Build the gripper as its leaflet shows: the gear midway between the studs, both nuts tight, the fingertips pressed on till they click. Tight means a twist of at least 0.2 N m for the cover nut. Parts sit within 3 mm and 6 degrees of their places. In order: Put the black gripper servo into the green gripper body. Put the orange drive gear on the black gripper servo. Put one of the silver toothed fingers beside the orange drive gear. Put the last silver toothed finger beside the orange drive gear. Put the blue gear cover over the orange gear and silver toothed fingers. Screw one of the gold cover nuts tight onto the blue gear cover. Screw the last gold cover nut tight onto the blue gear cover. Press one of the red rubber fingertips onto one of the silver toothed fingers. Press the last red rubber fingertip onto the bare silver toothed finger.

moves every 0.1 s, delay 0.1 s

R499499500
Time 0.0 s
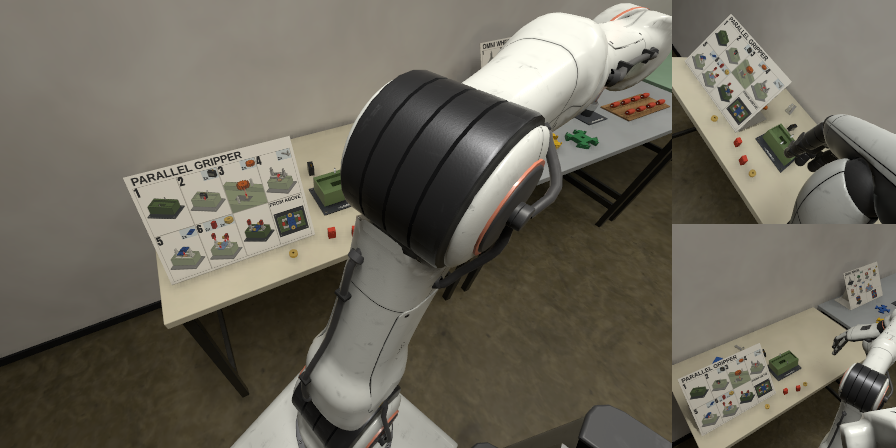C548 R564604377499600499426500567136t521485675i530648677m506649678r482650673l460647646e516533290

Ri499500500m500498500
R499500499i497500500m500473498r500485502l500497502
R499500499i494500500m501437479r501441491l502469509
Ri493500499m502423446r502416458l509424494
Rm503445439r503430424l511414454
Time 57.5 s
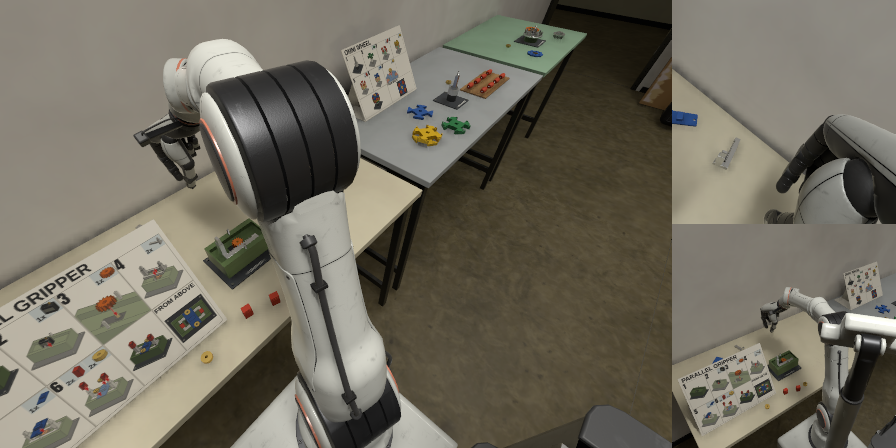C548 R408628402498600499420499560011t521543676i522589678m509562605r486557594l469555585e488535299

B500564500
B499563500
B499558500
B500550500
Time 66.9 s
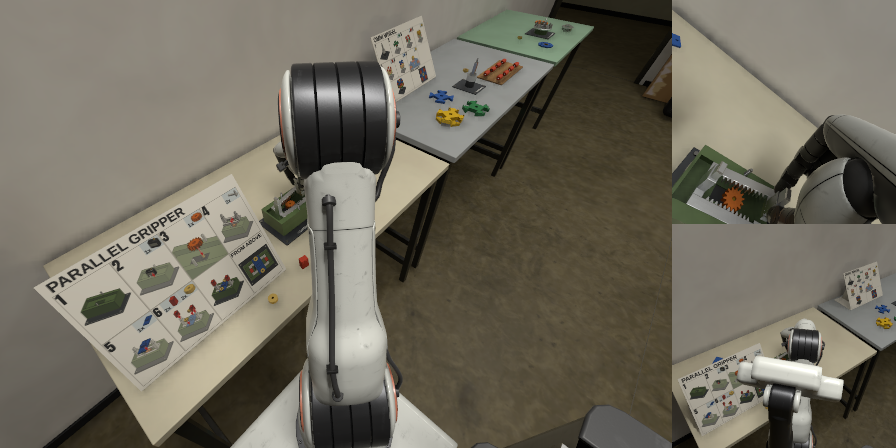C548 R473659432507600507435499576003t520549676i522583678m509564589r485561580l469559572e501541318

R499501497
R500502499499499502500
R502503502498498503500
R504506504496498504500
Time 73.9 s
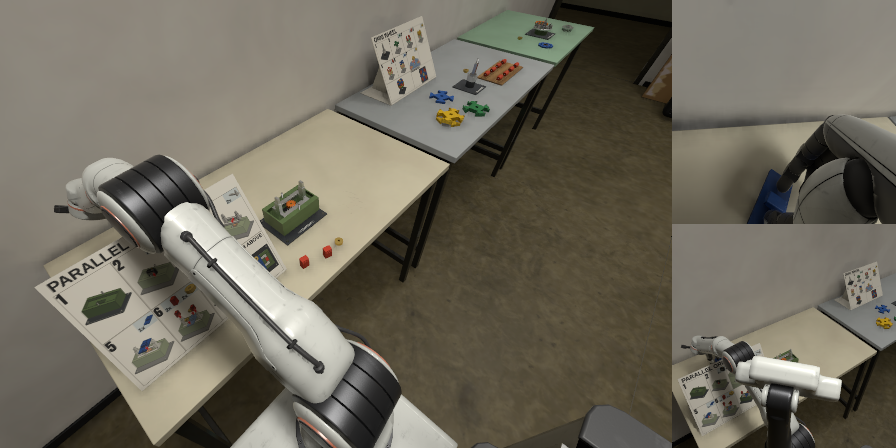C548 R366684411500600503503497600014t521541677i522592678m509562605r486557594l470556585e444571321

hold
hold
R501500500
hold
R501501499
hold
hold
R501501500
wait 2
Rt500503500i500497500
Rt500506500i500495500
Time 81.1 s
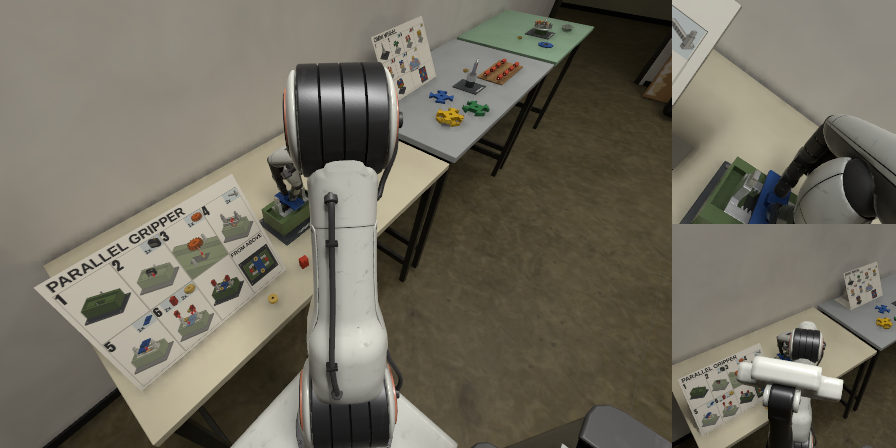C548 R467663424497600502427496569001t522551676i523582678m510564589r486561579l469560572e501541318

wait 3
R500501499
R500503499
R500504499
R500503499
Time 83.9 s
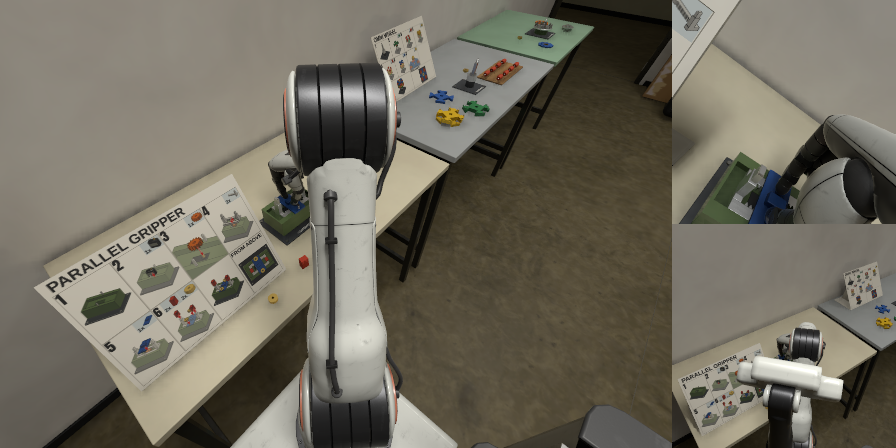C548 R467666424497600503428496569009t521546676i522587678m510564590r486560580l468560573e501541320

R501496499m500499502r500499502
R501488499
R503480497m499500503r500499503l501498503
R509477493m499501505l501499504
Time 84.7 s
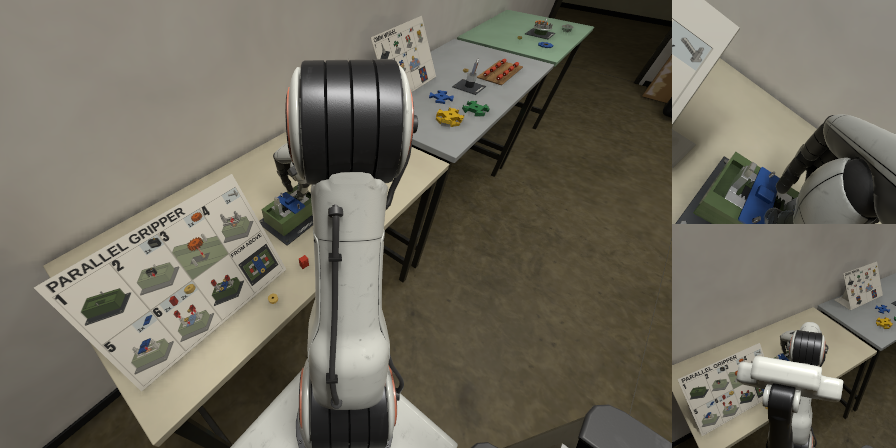C548 R475656418497600504429495571009t521545676i522589678m509562601r486555588l469556581e504536308

R549510469499504500500m500500503r500500503l501500502
R549521469499503499500m500499504r500501502l501500502
R544528471499503499500r500501502
R538531475498503499500r500501502
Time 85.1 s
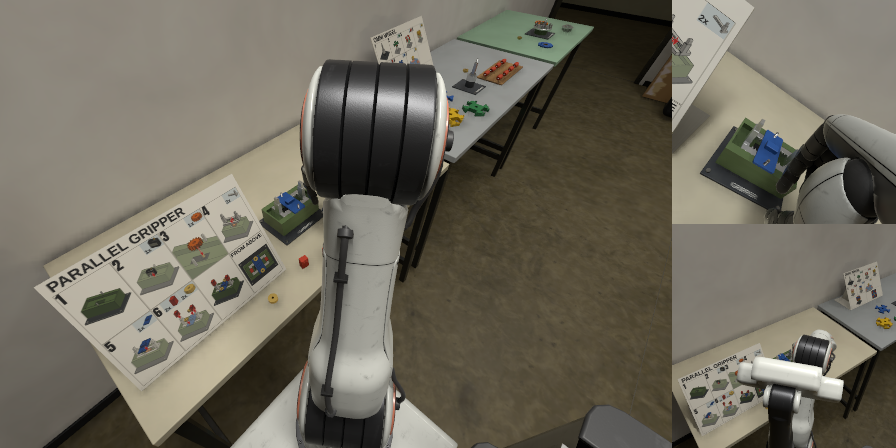C548 R495661406497600504433495574009t521545676i522588678m509562605r486556592l470556584e509535302

R529531481
R517528489r500501501
R506521495
R502511498500501498500
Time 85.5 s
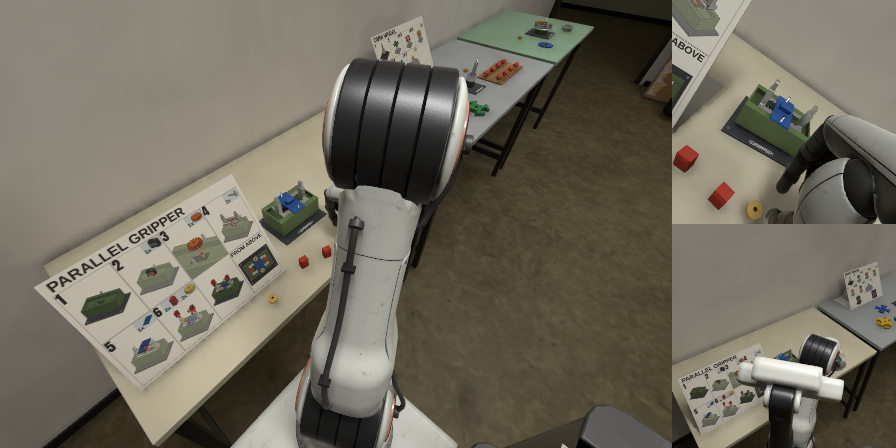C548 R505673399496600503434495575009t521545676i522588678m509562605r486557594l470556585e512536307

R500502499500501499500
hold
hold
hold
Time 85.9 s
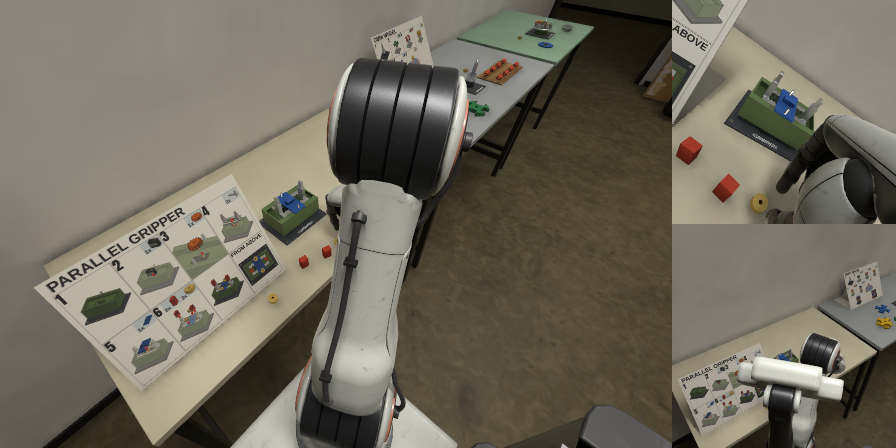C548 R506675399497600503435496576009t521545676i522588678m509562605r486557594l470556585e512536307

R495506499t500498501i500502500
R491512498t500492501i499507500
R492517498t500491500i499509500
R495518499
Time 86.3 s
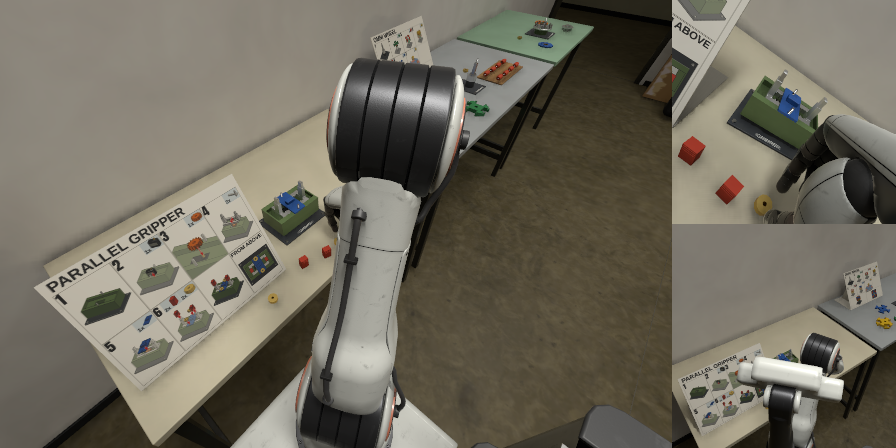C548 R503678398497600502435496576015t521540677i521592678m509562605r486557594l470556585e512538310

R498517499i500503500
R499512499
R500506500
hold
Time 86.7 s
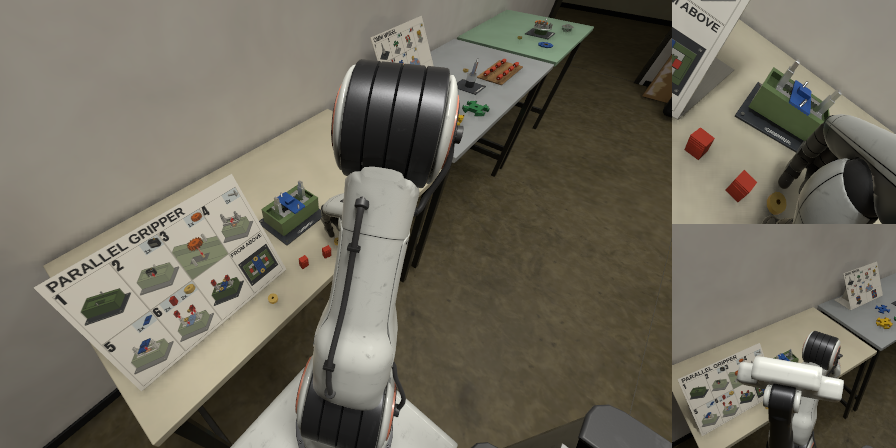C548 R502685398497600502435496576022t521536676i521597678m509562605r486557594l470556585e513539314

hold
Rt500503500i500497500
R500501499t500508500i500491500
Rt500512500i501488500
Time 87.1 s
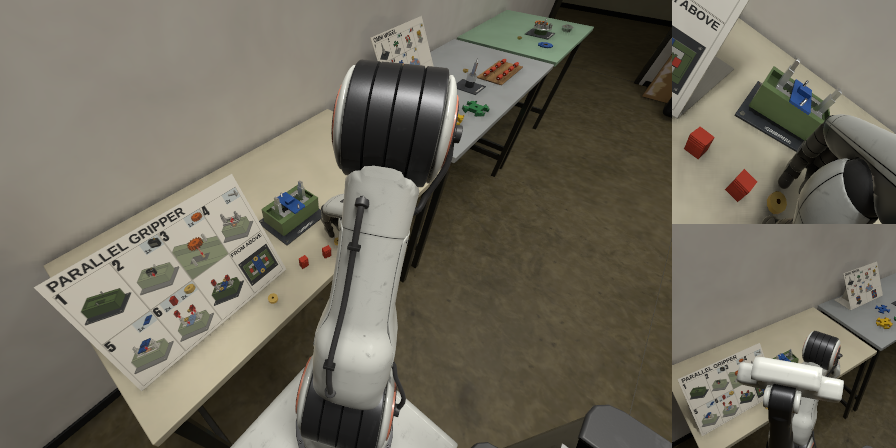C548 R503685398498600502435497576021t521536676i522595678m509562605r486557594l470556585e513539314

R500500500t500512500i500494500
R499500500t500503500i500498500
Rt500502498i500494498m500500499r500500499l500500499
Rt501506498i502489497m500500496r500500496l500500496
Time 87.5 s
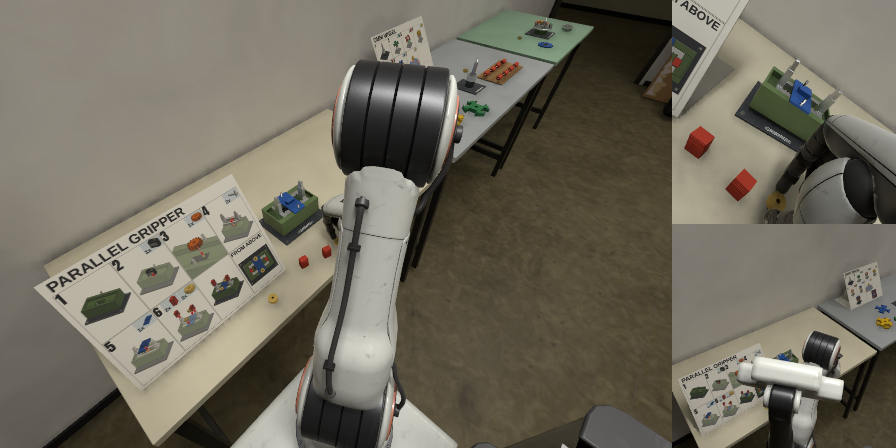C548 R503684398498600502435497576010t521544677i522588679m509562605r486557594l470556585e513539314

R500499499t501510497i502487496m500499495l501500496
R500499499t502511497m500500495r500500496l501501496
R500500500t502513497m500500495r500500496l501501496
R500501500m500500496r500500496
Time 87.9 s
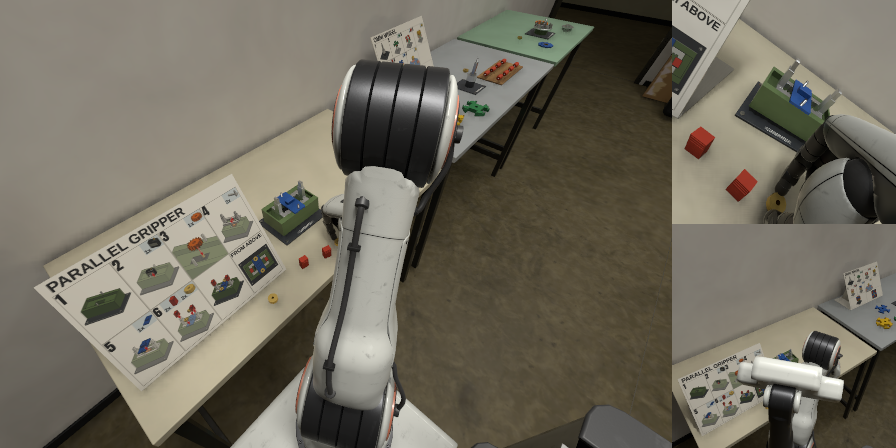C548 R503685398497600503435496576008t521544676i522584678m509562600r486557589l470556580e513539314

Rt501512497m500500496r500501496l500501497
Rm500500496r500501496l500501497
hold
Rm500500496r499501496l500501497
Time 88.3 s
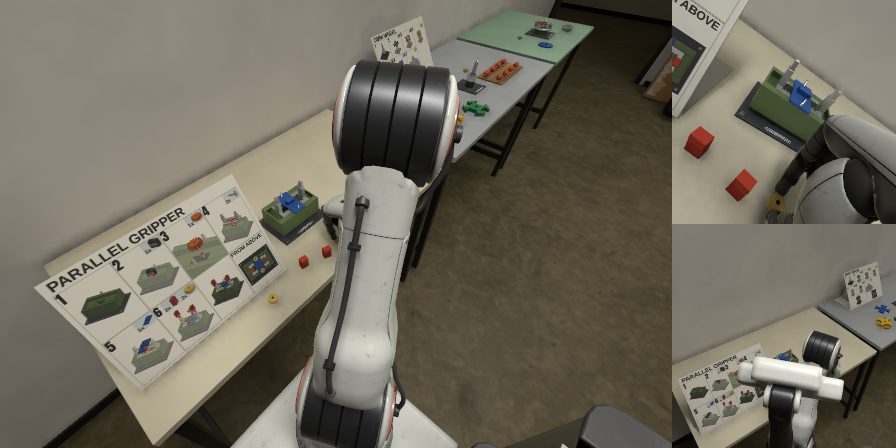C548 R503685398497600503435496576008t521544676i522584678m509562595r487558584l470558576e513539314

Rm500500496l500501497
hold
Rm500501497r500502498l500501498
hold
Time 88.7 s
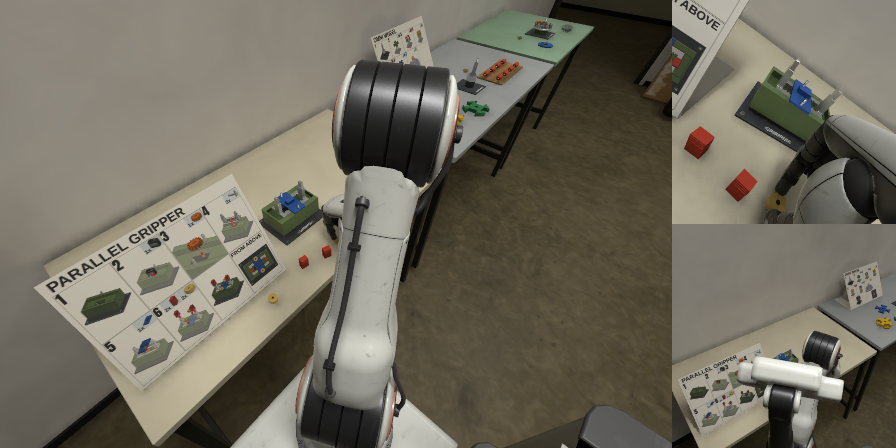C548 R503685398497600503435496576008t521544676i522584678m510562590r486558581l469559573e513539314

R500498500
R499491500m500501500r499502499
R497484501500501500500
R493479503500503500500
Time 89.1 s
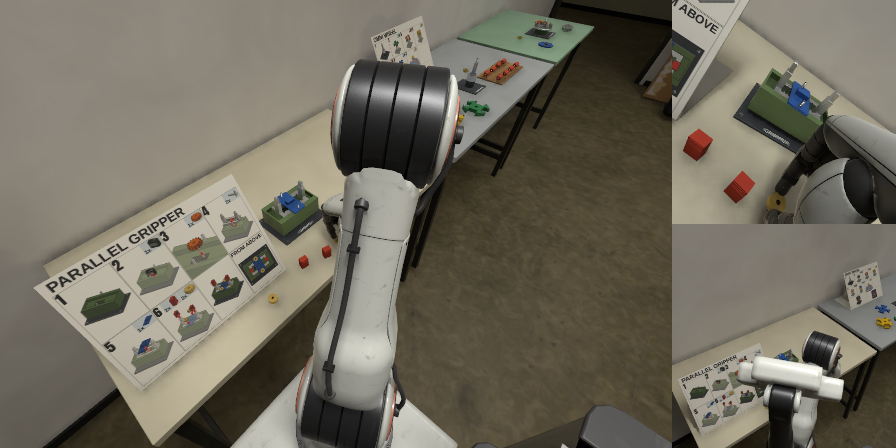C548 R502681399497600503436496576009t521544676i522584678m510564589r486561579l469560572e512538312

R490477506500506500500
R485472510500509500500
R481469512500511500500
R479468513501512500500
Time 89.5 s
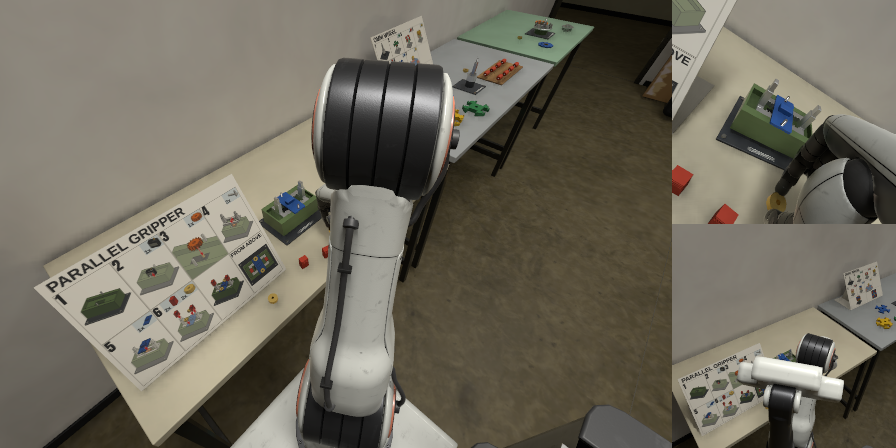C548 R496670403498600502446497584009t521544676i522584678m510564589r485561579l469560572e508535303

R479469513501512500500
R479470513500512500500
R482475512500511500500
R485482510500510500500
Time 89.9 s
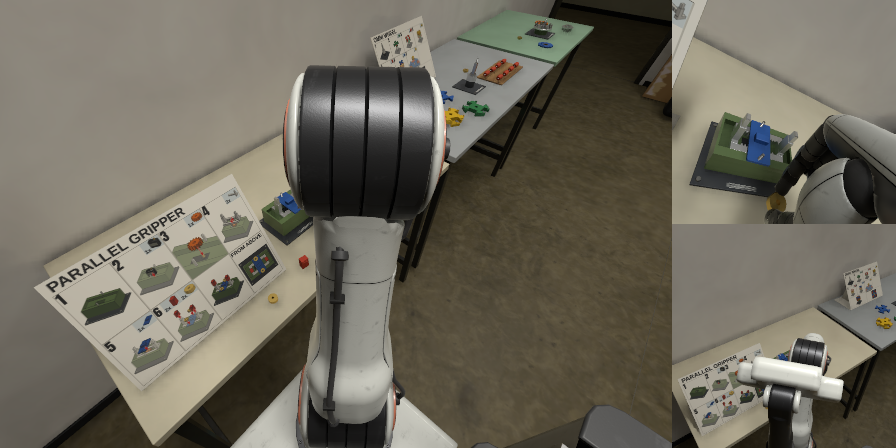C548 R488658409499600503461497592009t521544676i522584678m510564589r485561579l469560572e504533296

R486485509501509501500t503512497
R486486509501508501500
R486486509500508500500
R486487509500508500500
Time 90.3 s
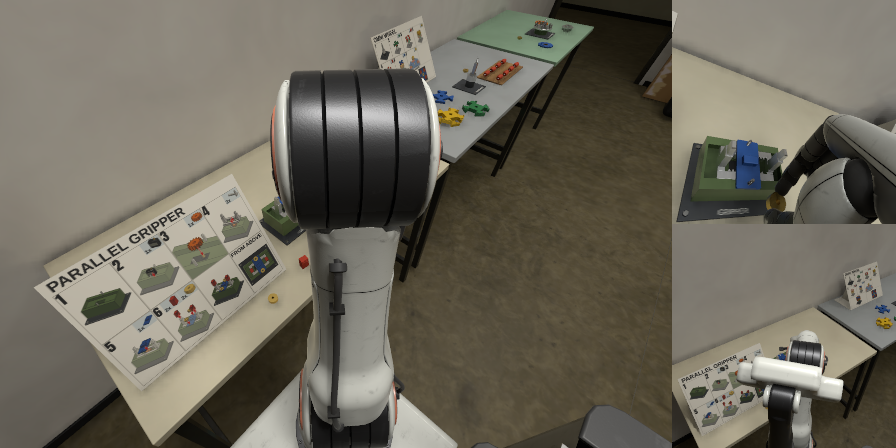C548 R482652413499600503473497596009t522544676i522584678m510564589r485561579l469560572e503532294

R487492509501509500500
R487497509501509500500
R485501509500508501500
R485502509500508501500
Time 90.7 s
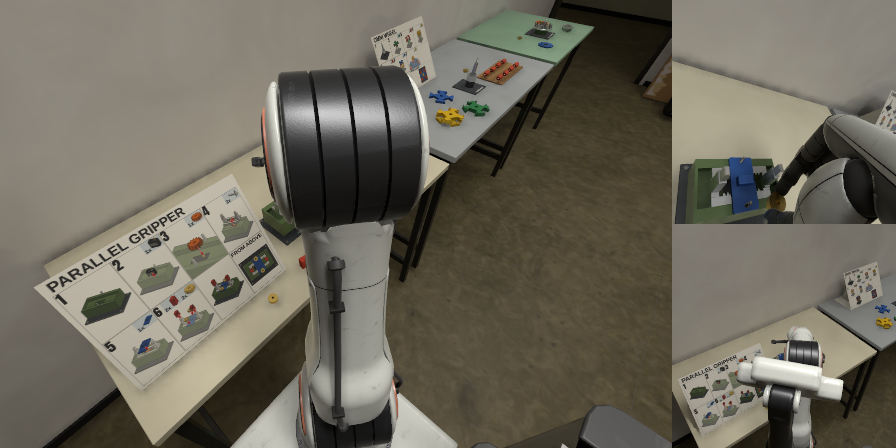C548 R477651417499600504486496599009t522544676i522584678m510564589r485561579l469560572e501533296

R487502509500509500500
R487502509500509500500
R486502510501509500500
R482506512501511500500
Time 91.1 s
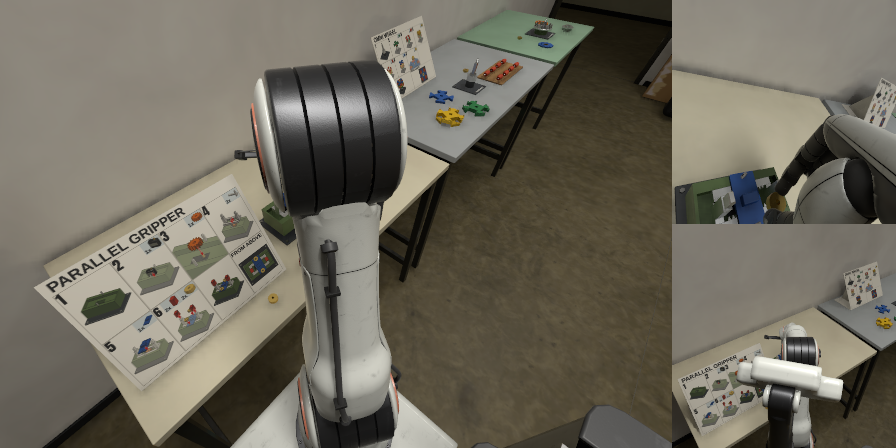C548 R471652422500600503499497600009t522544676i522584678m510564589r485561579l469560572e498534301

R478509515501514500500
R475511517500515500500
R479513515501513500500
R486515510501509500500
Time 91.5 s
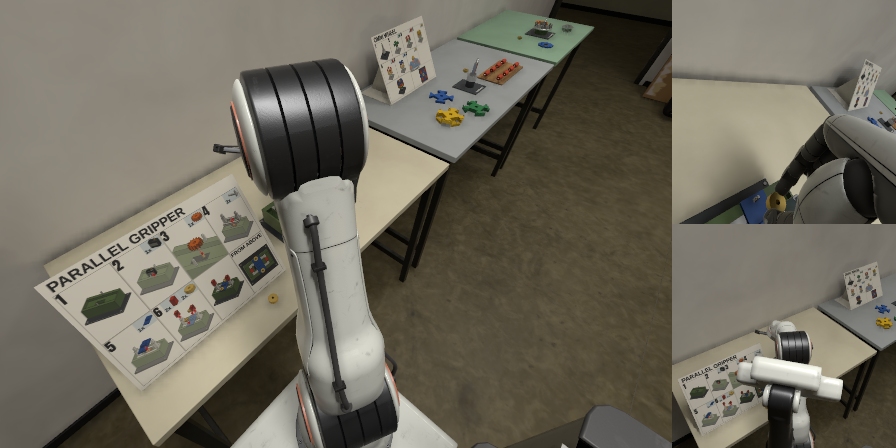C548 R461657429500600504519496598009t522544676i522584678m510564589r485561579l469560572e491538311

R493512505501505500500
hold
R500499499
hold
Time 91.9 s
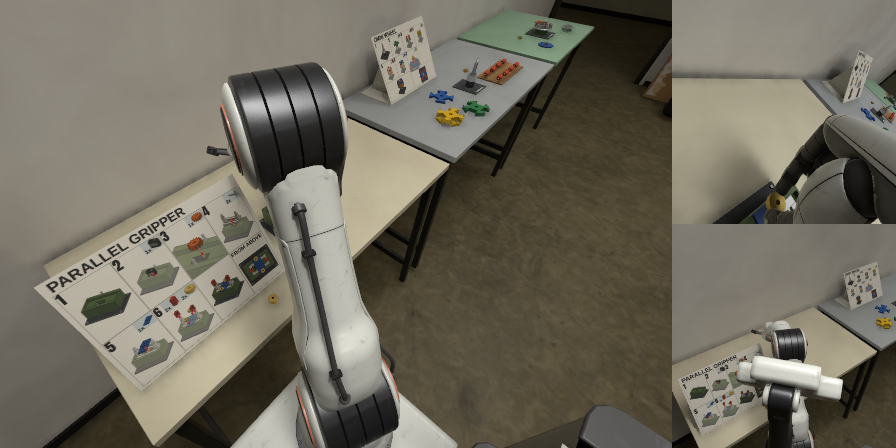C548 R459660430501600504524496597009t522544676i522584678m510564589r485561579l469560572e489540314

hold
R502500500
R503501500499500500500
R503501500
R502502500
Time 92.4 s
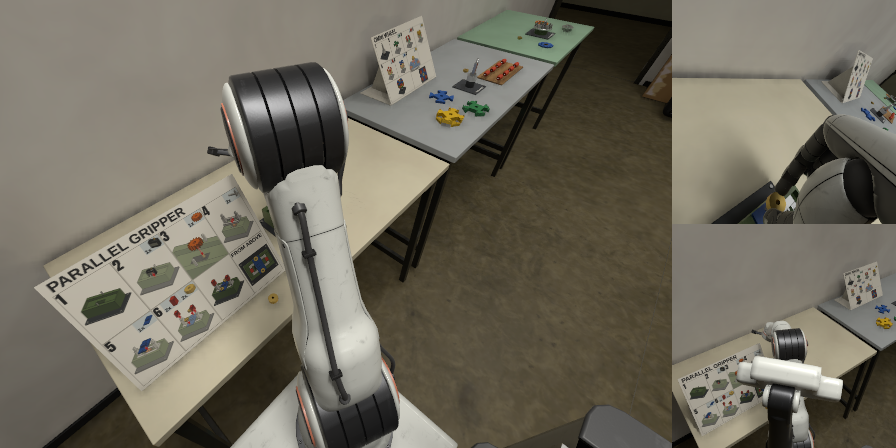C548 R460661431501600503524497597009t522544676i522584678m510564589r485561579l469560572e489540315

hold
R501501499
R501501499
R501501500
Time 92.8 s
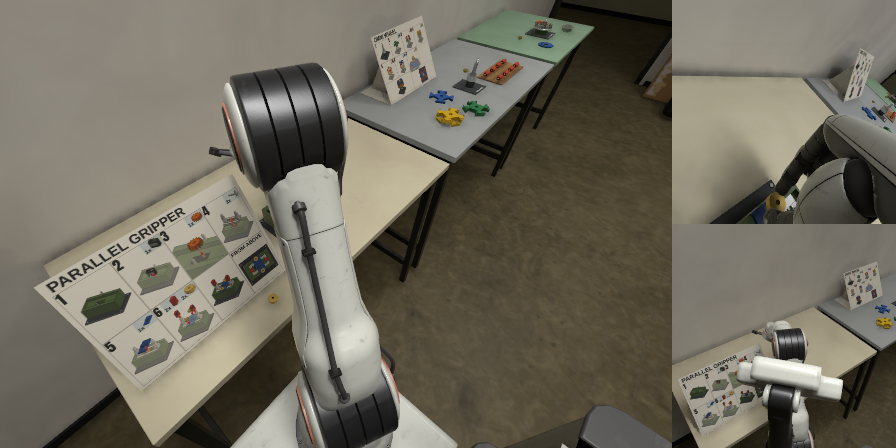C548 R460662431501600503524497597009t522544676i522584678m510564589r485561579l469560572e489541315

R501501500
R500501499
R500503498
R500504499
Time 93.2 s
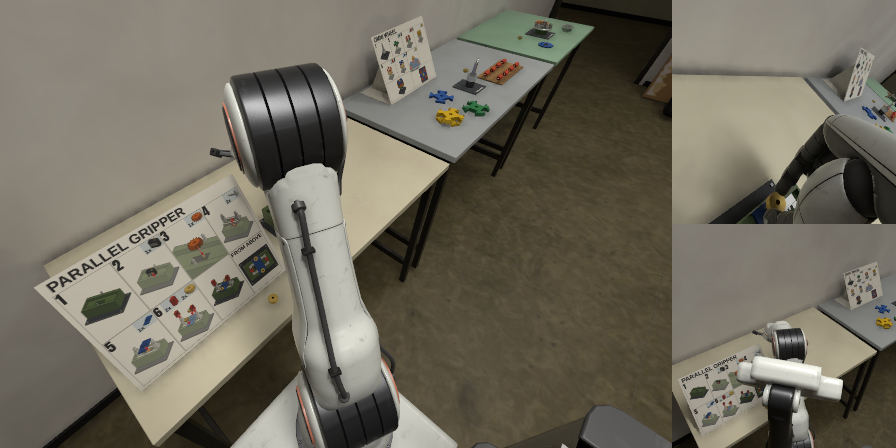C548 R460663431501600503524497597009t522544676i522584678m510564589r485561579l469560572e488541316

R501505499t501511497
R501504499
R500502499
R501498499
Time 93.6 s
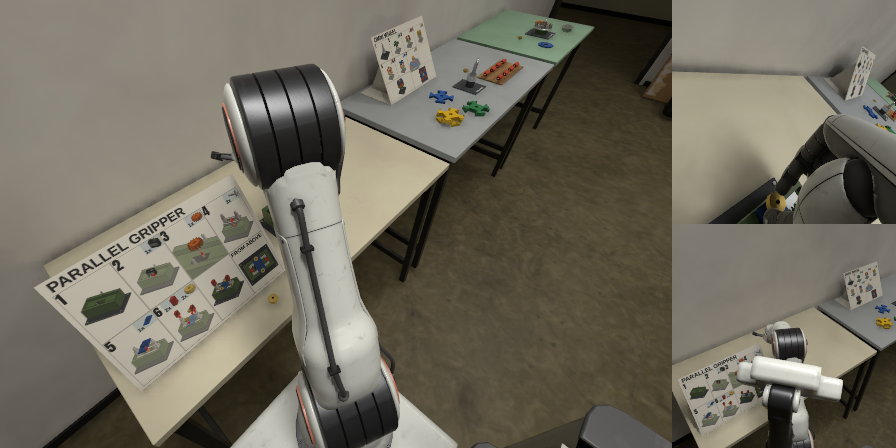C548 R460665431501600503524497597009t522545676i522585678m510564589r485561579l469560572e488542317

R501498499
hold
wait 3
R501499498500518501500
R501499498499535501500
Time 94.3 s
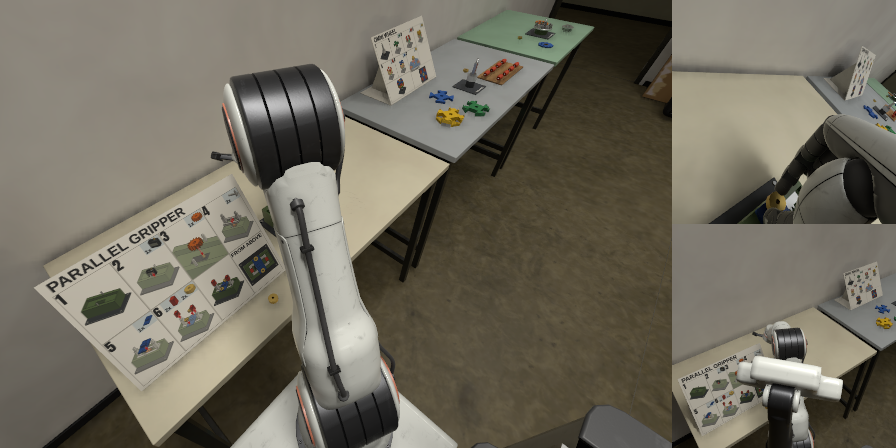C548 R461665431501600503527497596009t522544676i522585678m510564589r485561579l469560572e487542317

R499499499499540500500
R499500499499541499500
R500500498499541499500
R500500498499539499500
